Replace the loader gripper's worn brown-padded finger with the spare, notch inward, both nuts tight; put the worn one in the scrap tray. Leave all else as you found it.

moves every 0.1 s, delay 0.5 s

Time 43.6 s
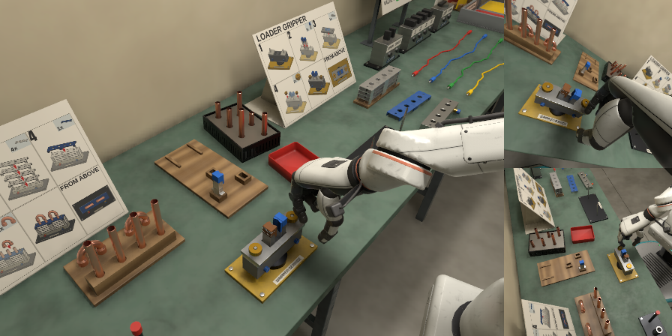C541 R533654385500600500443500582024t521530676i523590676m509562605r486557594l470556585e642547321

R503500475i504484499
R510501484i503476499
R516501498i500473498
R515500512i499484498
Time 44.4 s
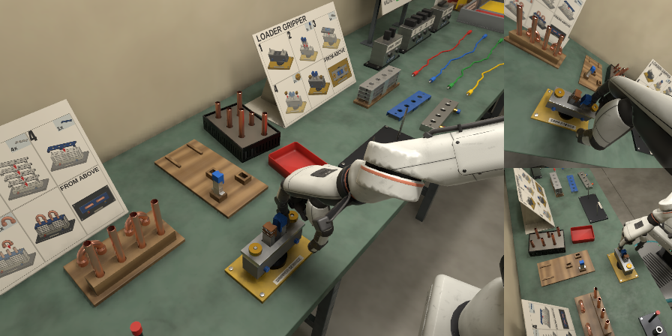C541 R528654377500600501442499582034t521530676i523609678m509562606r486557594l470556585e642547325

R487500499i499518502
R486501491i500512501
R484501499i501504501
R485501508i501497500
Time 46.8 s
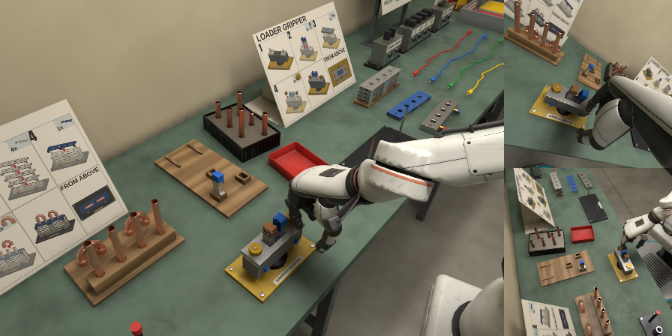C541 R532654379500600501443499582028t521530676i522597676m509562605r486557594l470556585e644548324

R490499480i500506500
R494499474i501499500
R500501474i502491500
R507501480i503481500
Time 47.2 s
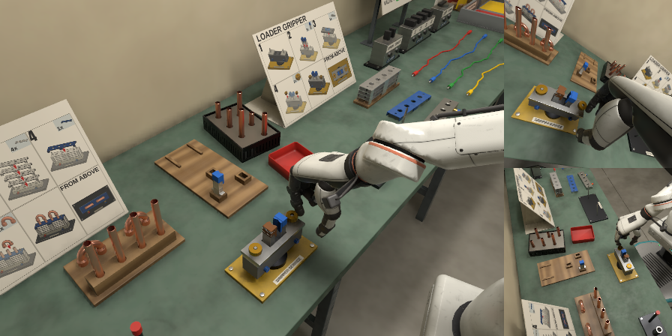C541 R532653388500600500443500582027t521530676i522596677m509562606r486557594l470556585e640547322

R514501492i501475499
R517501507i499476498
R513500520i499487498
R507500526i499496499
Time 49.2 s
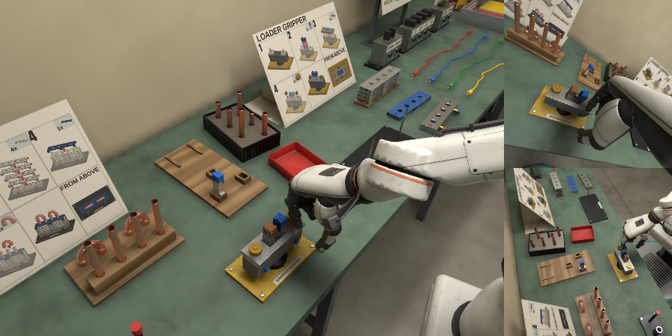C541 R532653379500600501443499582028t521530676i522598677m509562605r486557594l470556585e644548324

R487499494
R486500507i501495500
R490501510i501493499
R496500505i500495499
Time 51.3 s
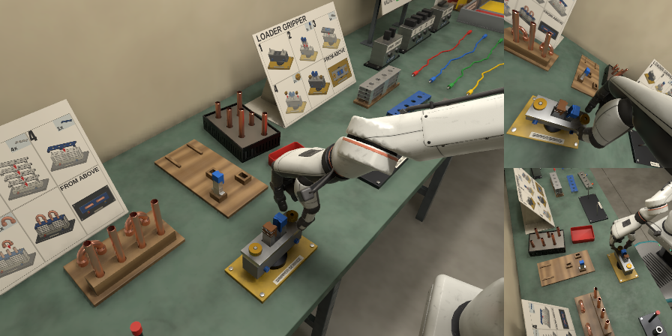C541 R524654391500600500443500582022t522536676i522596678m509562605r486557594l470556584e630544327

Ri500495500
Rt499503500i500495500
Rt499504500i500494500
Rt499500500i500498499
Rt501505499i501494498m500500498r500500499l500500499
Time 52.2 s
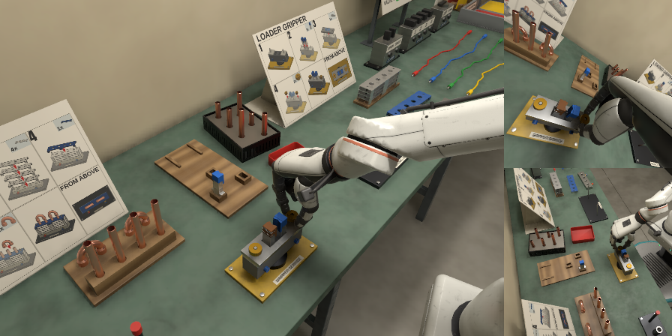C541 R524653391500600500443500582011t521542677i522587679m509562606r485557594l470556584e630544327

Rr500501496
R501499500t500511497m500500496r500501496l501501497
Rm500500496r500501496l500501497
hold
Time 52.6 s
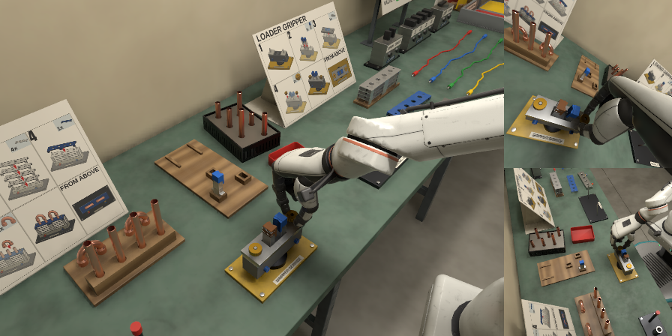C541 R524654391500600500443500582009t522544676i522586678m509561602r486557590l470556581e630544327

Ri502487496m500500496r500501496l500501497
hold
Rm500501497r500502497l500501498
R501500500500494500500
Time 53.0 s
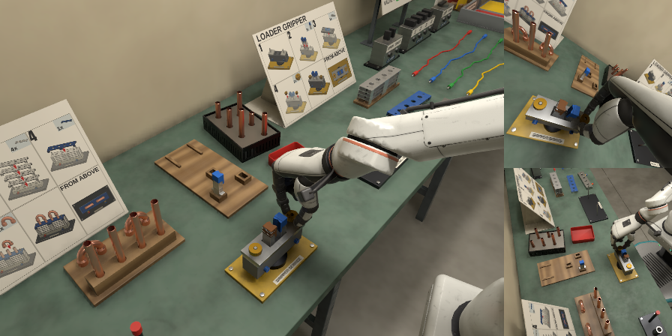C541 R524654391500600500443500582009t522544676i522586678m509561597r486558586l470557577e630544327

R501500500500487500500m500502498r499502499
R501499500500483500500
R501499500500483500500
R501496500500487500500
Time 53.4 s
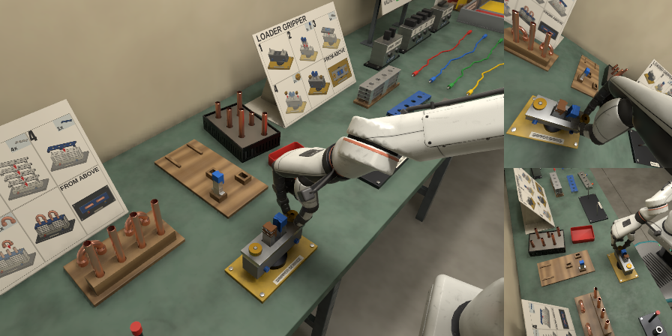C541 R524653391500600500443500582009t522544676i522586678m510562592r486559581l469559573e631544327

R501492500
R501487500
R501483502499501501500
R503483510499504500500
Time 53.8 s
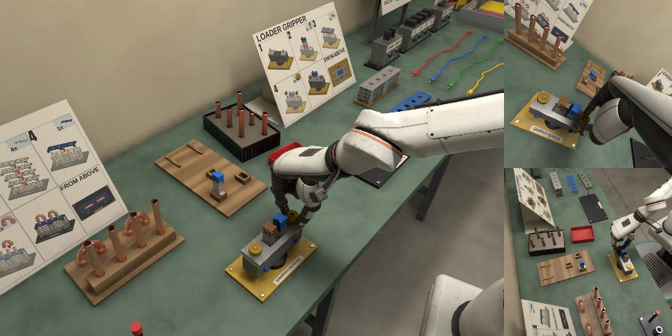C541 R524654391501600500430500571010t522544676i522586678m510564589r486560580l469559572e631544325

R506487523500509500500
R508495533500513500500
R511507537500515500500
R509522533500513499500
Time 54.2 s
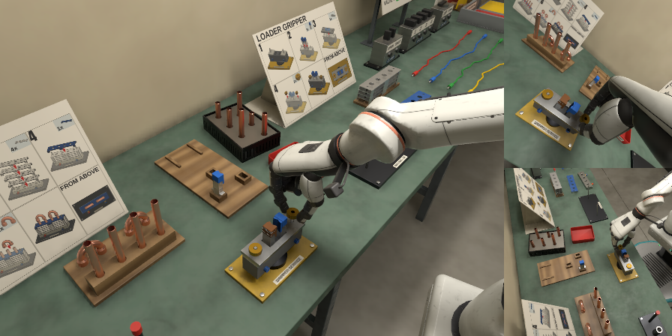C541 R524651391501600501422500563010t522544676i522586678m510564589r485561580l469559572e632545323

R505536524501509499500
R502543514502506500500
R502543506
R501533502501501500500
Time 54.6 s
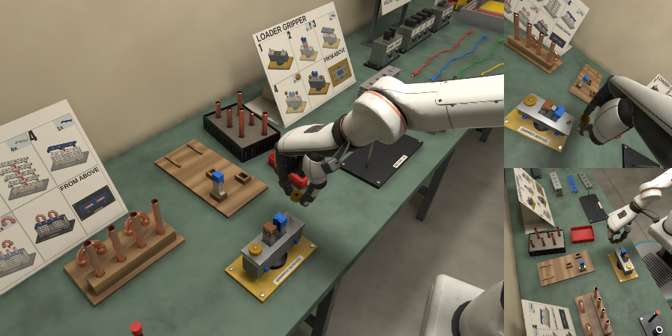C541 R526645400500600500431500572010t522544676i522586678m510564589r485561580l469559572e631545323

R500522500
R500510500
R501503499
hold
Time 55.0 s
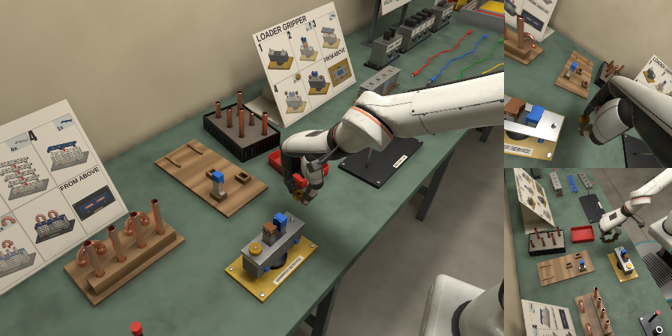C541 R529657410500600499441501581010t522544676i522586678m510564589r485561580l469559572e621543330

hold
hold
R500505501
R500511501
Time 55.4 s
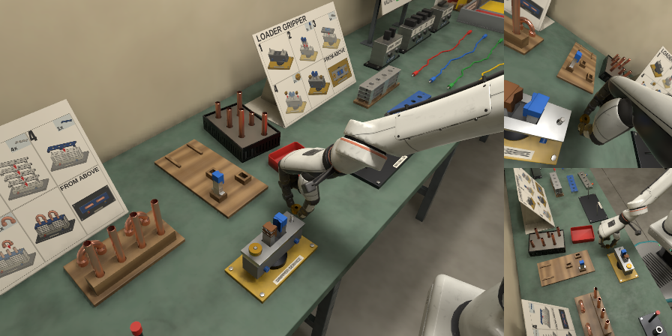C541 R529670411501600499443501582010t522544676i522586678m510564589r485561580l469559572e615543335

R500513500
R500510500t501509498i501491497
R500505500t500503499i500497499
Rt500499500i500501500
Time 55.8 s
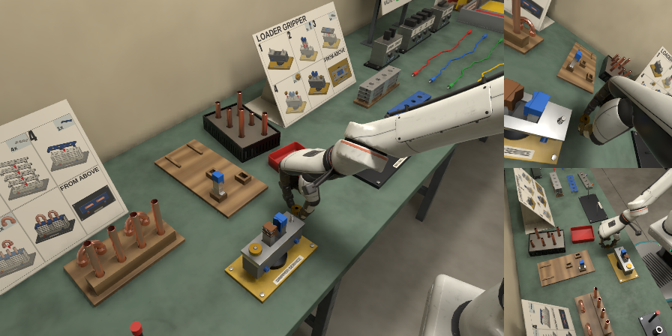C541 R529670411501600500443500582010t522544676i522586678m510564589r485561580l469559572e615543335

Rt500499500i500501500
Rt500498500i500502500
Rt500498500i500502500
Rt500494500i499507500m500499502r500499502l500499502
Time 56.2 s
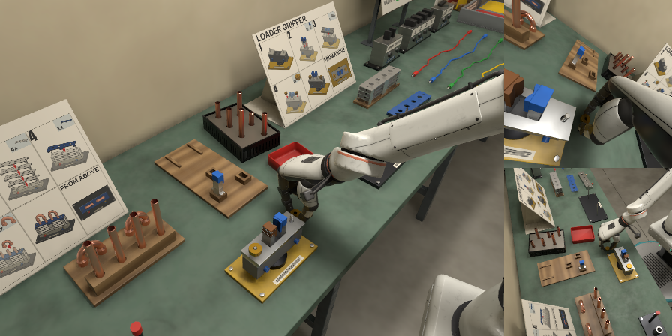C541 R529675411501600500443501582010t522544676i522586678m510564589r485561580l469559572e612543337

Ri499507500m500500503r500498506
Rt500498500m499498510r500498505l501497507
Rm499499506r500498509l501499504
Rm499499510l501498508
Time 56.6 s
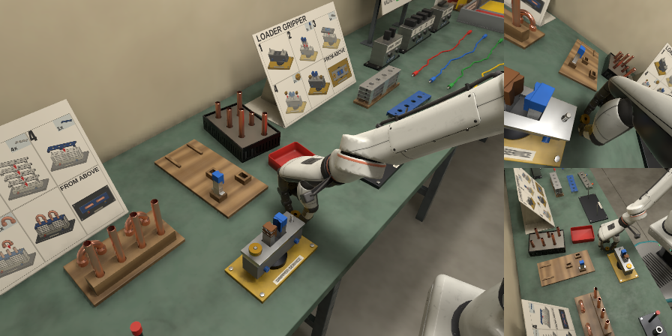C541 R529675411501600500443500582013t521541676i522588678m510564589r485561580l469559572e612543338

Rm500500507r500499506l501499506
Rm500500507l501498504
Rr500500502l501500502
hold
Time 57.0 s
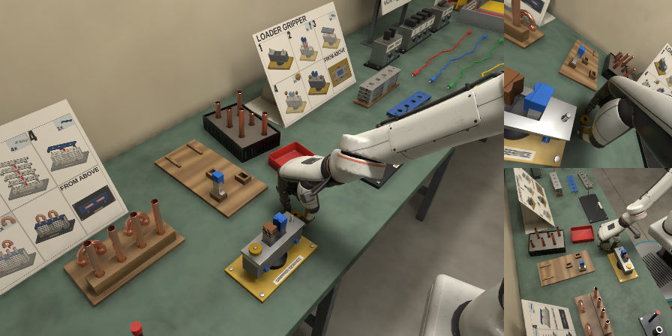C541 R529675411501600500443500582021t521536676i521595678m510563592r486559584l468558574e612543337

R500499500t500496500i500503500r500500501
R500494500t500493500i500507500
R500487500i500506500
R500478499
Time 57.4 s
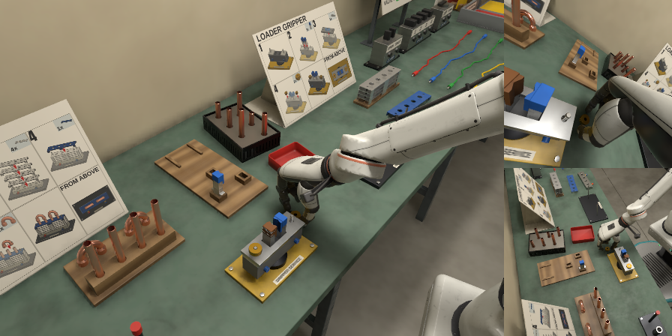C541 R529675411501600500443500582020t521537676i521596678m509561604r486557592l469555584e612543337

R500470498
R500463497500499500500
R498457494500498500500
R494454487500496500500
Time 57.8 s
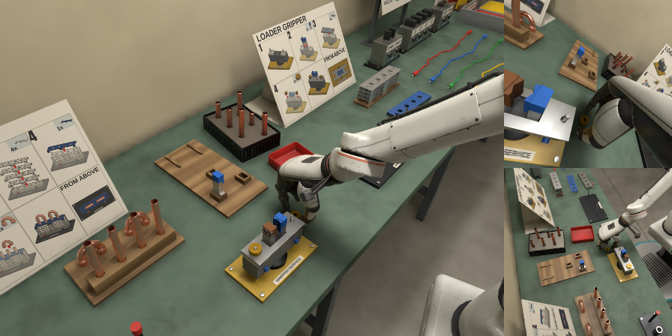C541 R529674411500600500443500582028t521532676i522601678m509562605r486557594l470555584e612543337

R490456480499494499500
R486463472499492499500
R482472464499490499500
R477483458499488500500
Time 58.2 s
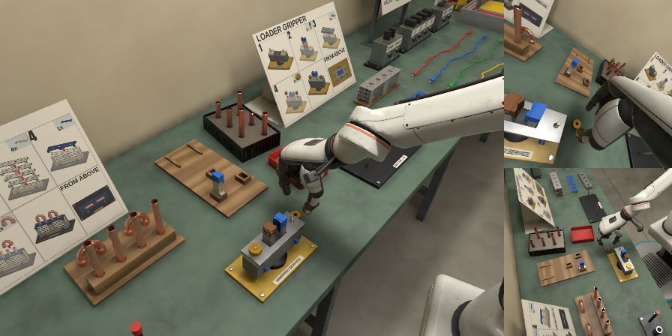C541 R528660410500600501442499582030t521530676i522603678m509562605r486557594l470555584e620543331

R473492456499487500500
R473500454498487500500
R474504452498487500500
R477506456499487500500
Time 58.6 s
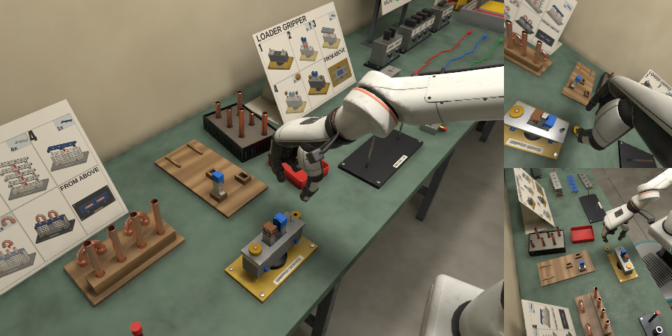C541 R523642401500600501435499576031t521530676i522603678m509562605r486557594l470555584e629544325

R482507466499489501500
R490510479498494501500
R498512492498498501500
R500507498
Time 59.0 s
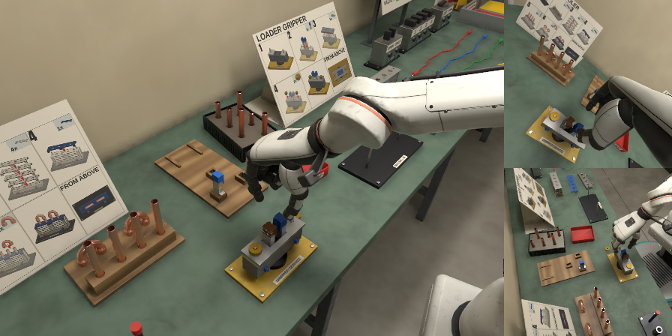C541 R511639381501600501422500562031t521530676i522603678m509562605r486557594l470555584e632544327

hold
R501500500
hold
hold
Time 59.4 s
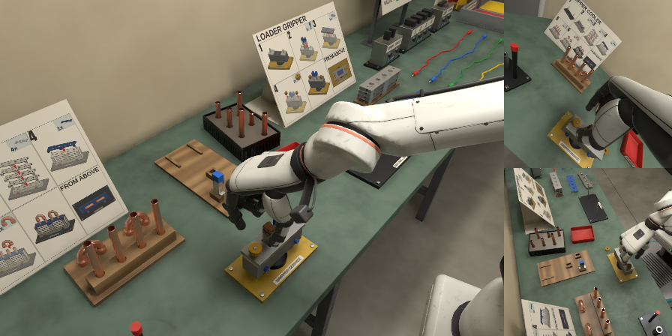C541 R504642369501600501415500552031t521530676i522603678m509562605r486557594l470555584e629544330

hold
R501502501500503500500t500505500i500495500
R501503501500508500500
R501506501500513500500t500501500i500499500
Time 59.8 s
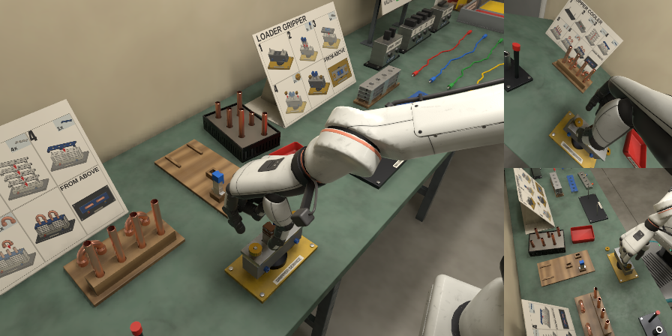C541 R504644369500600500414500552031t521530676i522603678m509562605r486557594l470555584e629544330

R501508501500516500500t501508499i501491498m500500499r500500498l500500499
R500509500500517499500t500501500i500498500m500500501r500500501l501500500
R500509500500518499500t500505499i500494499m500500499r500500499
R500510501501517500500t500513497i501486497m500500496r500501497l501501497
R500511502501516500500t499498501i499502501m500501501r500500501l500500501
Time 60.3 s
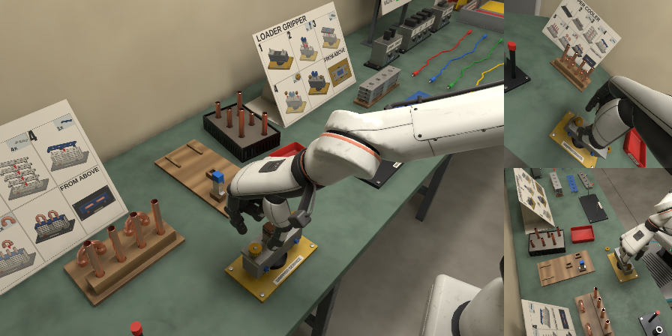C541 R505644369500600500416500555027t521533676i522601678m509562605r486557594l470555584e628544330

R499511501500511500500r500500502l500500501
R500511501500505500500i499510502r500500502
R501507501
R501502500
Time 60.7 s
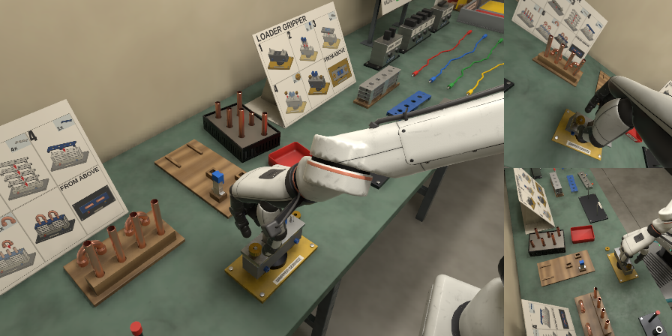C541 R505648369500600499435501576020t522538676i522596678m509561605r486557593l470555584e624543332

hold
Rt501505500i500496500
Rt501507500i500494500
hold
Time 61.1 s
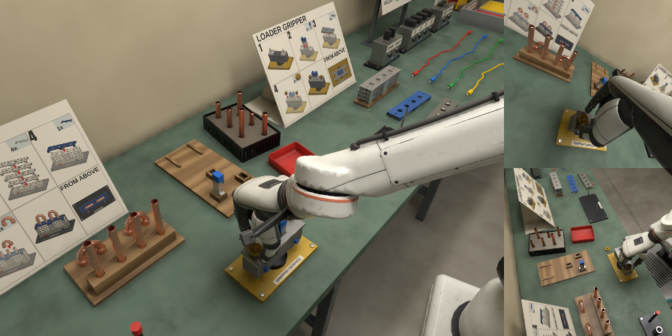C541 R504653370500600500449500586022t521537677i522597679m509562606r486557594l470555585e618543333

Rt500505500i500494500
Rt500504500i500494500
Rt500504500i500494500
Rt500501500i500499499
R501500500t501514496i502484495m500499498r500500498l500500499
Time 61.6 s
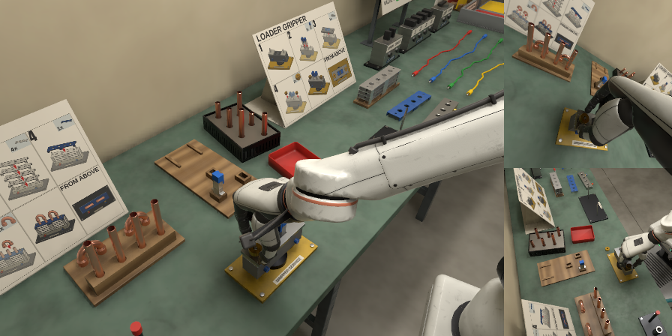C541 R505654370500600500448500586017t521540677i522594678m509562606r486557594l470556584e618543333

Rt502528490i505470489m500499495r500500496l501500496
Rt504539484i507460483r500500496
Rm500500495r500500496l501501496
Ri507461483m500500495r500500496l501501496
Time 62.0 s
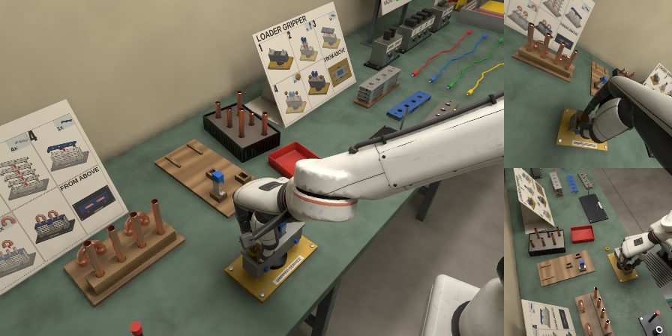C541 R504654370500600500448500586010t522544677i522590679m509562606r486557594l470556584e618543333

R500499500500497500500r500500496
R499499500500485500500m500500496r500501496l500501497
R500500500500474500500m500500496r500501496l500501497
R500500500499474500500t506533487i507465486m500500496r500501496l500501497
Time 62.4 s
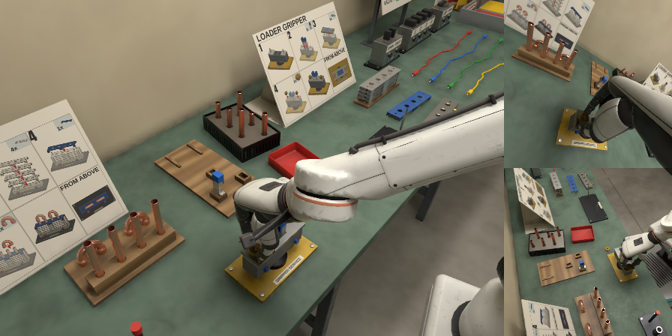C541 R505654370500600500449500586006t521547676i523588678m509562601r486557590l470556581e617543333

R501500500499478500500t506537485i507461483m500500496r499501496l500501497
R501500499499481501500m500501496r499501497
R501500499500482501500r499502498l500501498
R501500499500484500500m500502498l500501499
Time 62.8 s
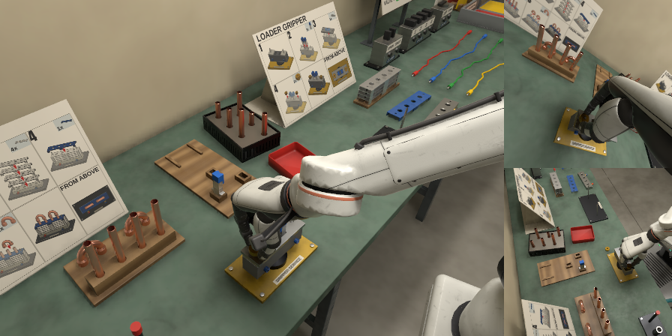C541 R505654370501600500440500580006t520547676i522588678m509562597r486557585l470557577e619543333

R501500499499486500500
R501500499499486500500t507537485r500502499
R500500499499486500500
R500500499499491500500
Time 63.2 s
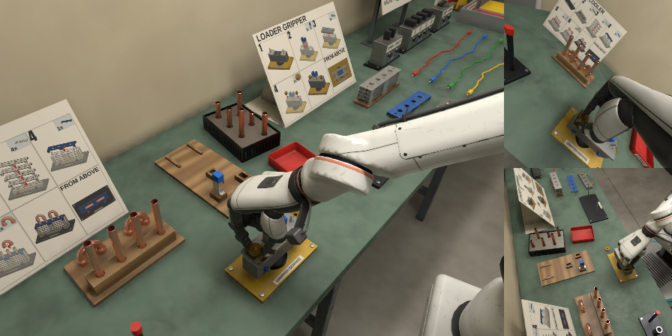C541 R505654370501600501414500551006t520547676i523588678m510563591r486559580l469559573e624543331

Rt508537485
hold
hold
Rt504520494i501480493
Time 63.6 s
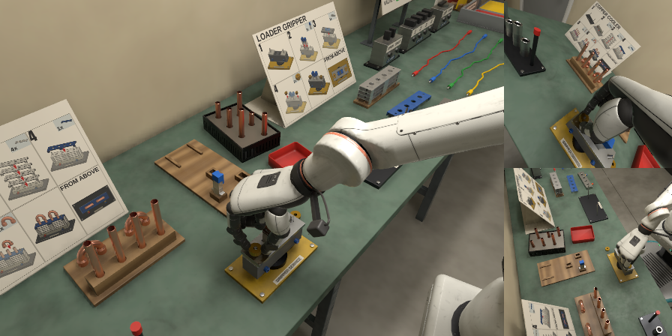C541 R504654370500600501406500533007t519548676i524588678m510564589r486560580l469559572e623543331

Rt499500500i500499500
Rt500499500i501501500
Rt500499500i501501500
Rt500499500i500501500
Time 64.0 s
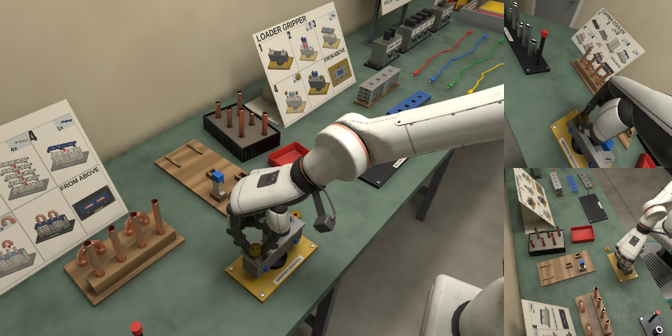C541 R504654370500600501403500525007t520547676i524587678m510564589r486561579l469559572e623543331

Rt501498500i500502500
Rt501491499i499508499m500498506r500498505l501498504
Rt502486500i499514499m499499508l500498504
Ri498511500m499500508r500497510l501497508
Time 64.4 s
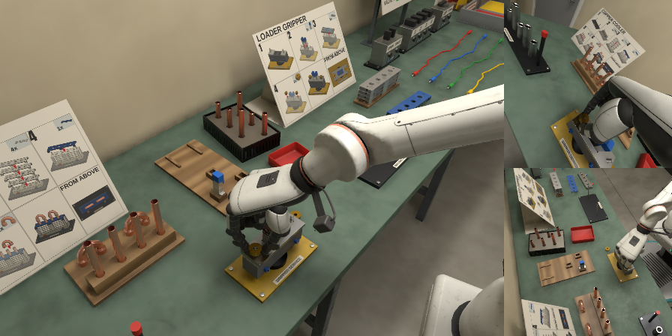C541 R504654370500600501403500526011t519545677i523589679m510564589r486561579l469559572e623543331

Ri499505500m499500508l500499505
Rm500499507r500500505l501500504
Rm500498505r500500503l501500502
R501499500500504500500m500500503r500500503l501500502
R501499500500509500500m500500502l500500502
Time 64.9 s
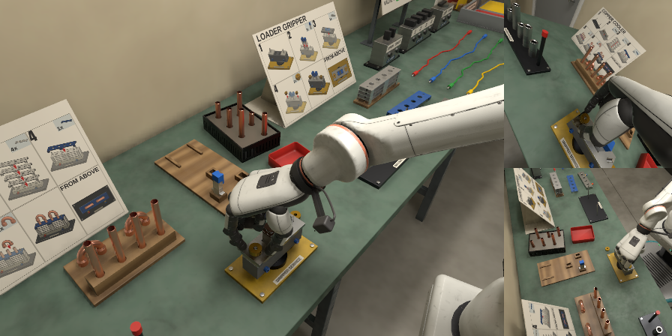C541 R504654370500600500403500526019t520539676i523595678m510563593r486560582l469558574e623543331

R501499500500513500500r500500502l500500502
R509499496500515500500
R519499491500515500500l501499501
R522500485501511500500l501499501
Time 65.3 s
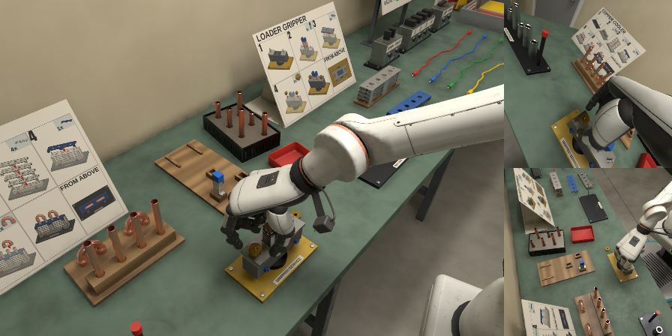C541 R504654370500600500403500526032t521530677i522603678m509562603r486558591l469557581e622543331

R516500478
R514501477500501499500i500487499
R516501483i501477499
R518502495i500474498
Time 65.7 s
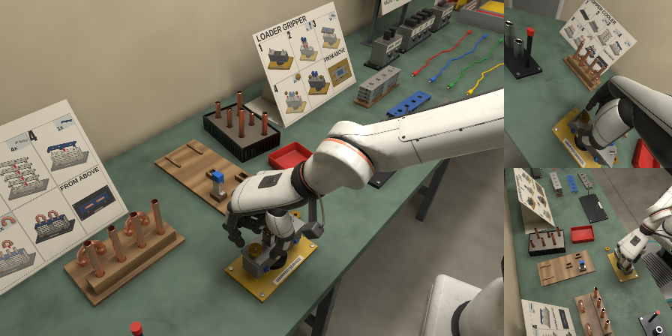C541 R506654369500600500409501542032t521530677i522604678m509562605r486558594l469556584e625543330

R513501510i499483498
R504499519i500499500
R497500525i499506501
R491501523i499507501
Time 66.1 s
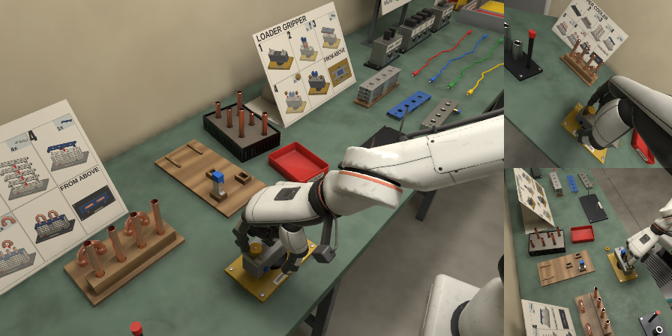C541 R511653361499600501414498551040t521530677i522621679m509562605r486558594l470555585e635545330

R488501516i499511502
R487500504i499514502
R490500490i499513501
R495499479i500508500
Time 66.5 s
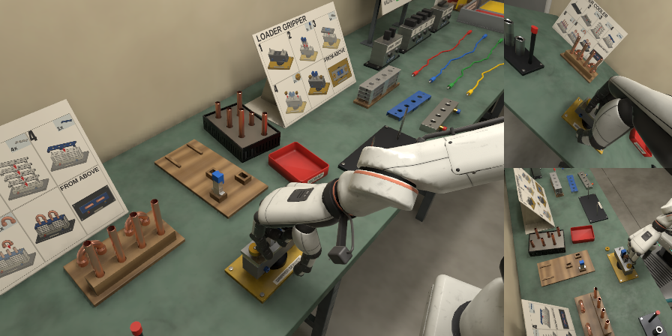C541 R516654362500600501414499551027t521530677i522595677m509562605r486558594l470555585e638546328

R502499471
R509499473i503491500
R515500481i503481500
R517502495i501476499
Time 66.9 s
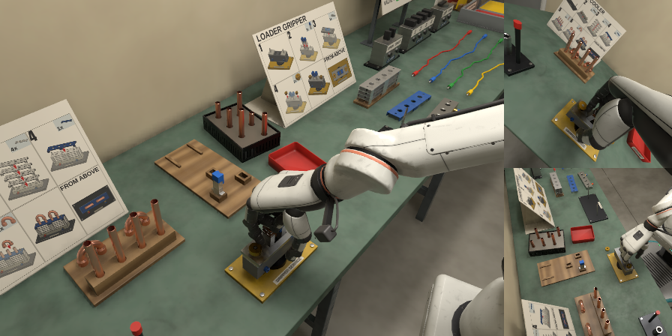C541 R513654370500600500414501552030t521530677i521601678m509562605r486558594l470555585e631544328

R513502510i500480498
R504500519i500493499
R495500525i499502501
R490500523i499506501
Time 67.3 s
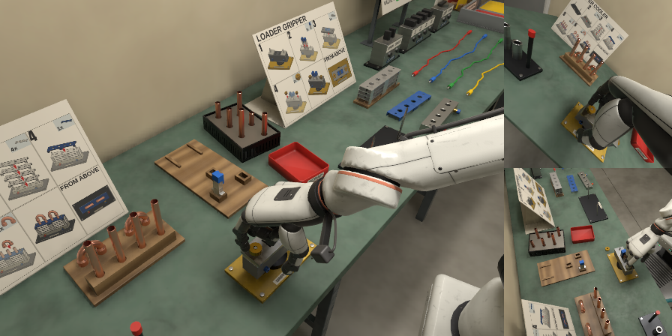C541 R511653361500600501414499552042t521530677i521623678m509562605r486558594l470555585e634545330

R487500517i498513502
R486500504i497518503
R489500490i498520503
R496500479i500512501
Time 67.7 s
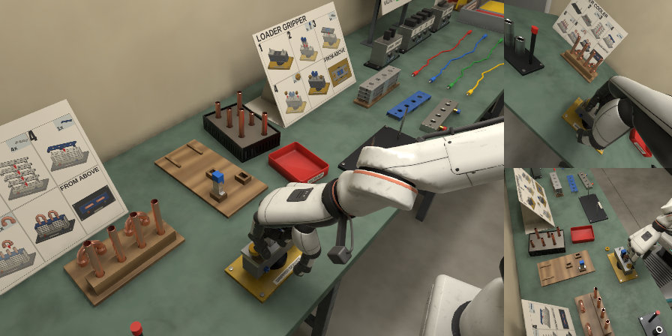C541 R516654362500600500414500551029t521529677i522598677m509562605r486558594l470555585e638546328

R504500473
R510501475i502493500
R515501483i503483500
R516502495i502476500
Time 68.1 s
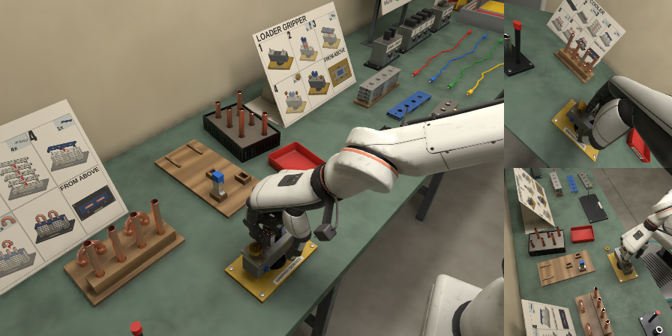C541 R512654370500600500414500552029t521530677i521599677m509562605r486558594l470555585e631544328

R513501509i500473499
R506501521i499482498
R498501526i498493498
R492500522
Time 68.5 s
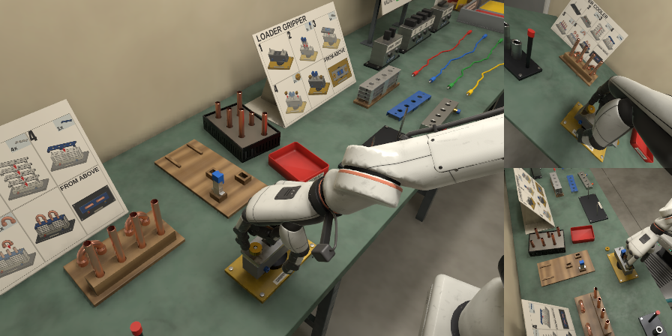C541 R511653362499600501414499552043t521530677i520626678m509562605r486558594l470555585e634545330

R488501515i497508501
R488501503i497512503
R491500490i498516503
R496500479i498515503
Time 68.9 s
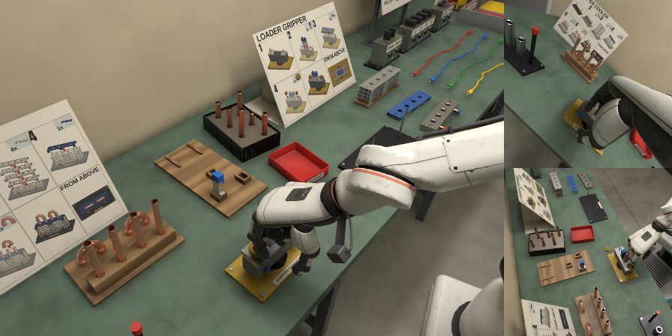C541 R516653363500600500414500551027t521530677i523595677m509562605r486558594l470555585e638546328

R499500470i500510501
R506502471i502494500
R514502479i504482500
R517502493i503475499
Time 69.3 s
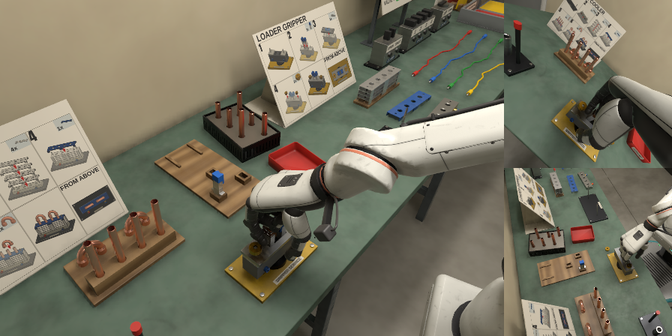C541 R513654370500600500414500552025t521530677i522591676m509562605r486558594l470555585e631544328

R514502508i500473498
R505501521i499485497
R496500526i499498500
R491500524i498506501
